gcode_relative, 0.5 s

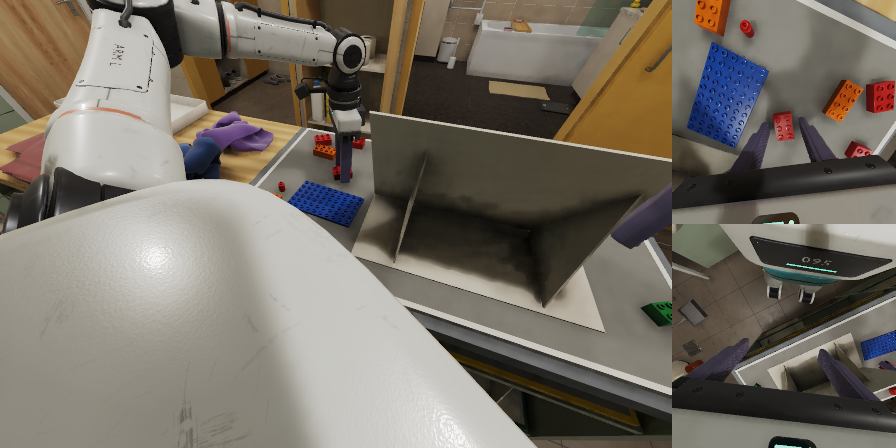R 304 -32 317, 0 0 -100, 1 100 0, 128. L 434 479 30, 0 0 -100, 44 90 0, 55. Base. Head 54 49. Camera 115 64 415, 38 54 -75, 81 -58 0

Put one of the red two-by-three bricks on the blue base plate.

T2 G91 G1 X-0.6 Y-0.8 Z0.0 A0.0 B0.0 C0.1 S0.0
